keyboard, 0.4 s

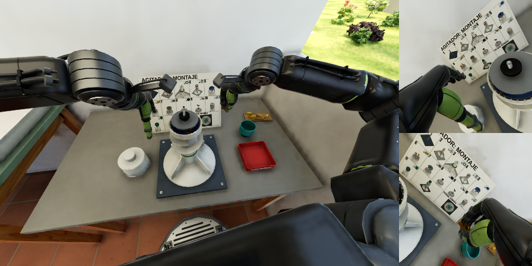R 104 332 407, 0 100 0, -29 0 96, 10, tips 15 38 124, 21 61 125, 4 65 125, -13 58 121, -28 61 110. L -155 299 302, 0 100 1, 15 1 -99, 96, tips 15 12 123, 21 -101 126, 4 -106 126, -13 -107 122, -27 -101 104. Camera 583, 0 77 64, 100 0 0

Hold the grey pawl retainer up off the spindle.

R> d19 f90 w25 e1 x10 L> d76 r45 w7 e3
